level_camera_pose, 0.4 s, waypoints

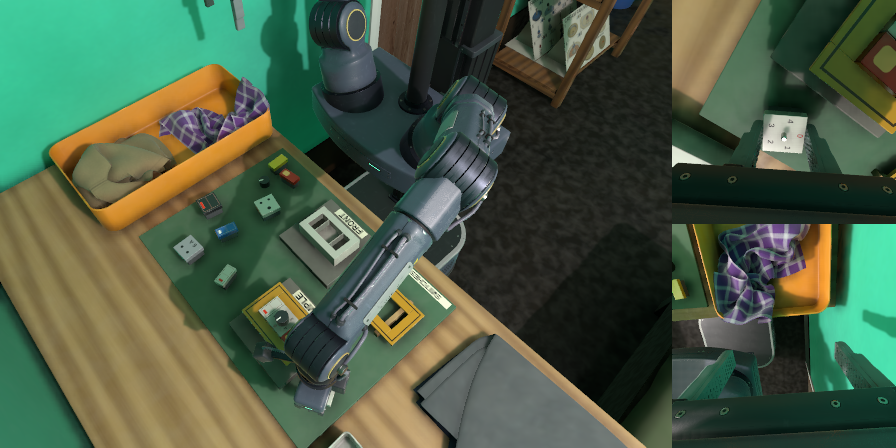R -249 595 960, 0 100 0, -67 0 74, 110. L -22 826 199, 0 100 0, 31 0 95, 44. Base. Camera 866, 0 84 55, 100 0 0
R438649490500600500433500574110 L494706300500600500531500595044 B500500500

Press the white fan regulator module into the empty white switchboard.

L495700300501600500530500595034
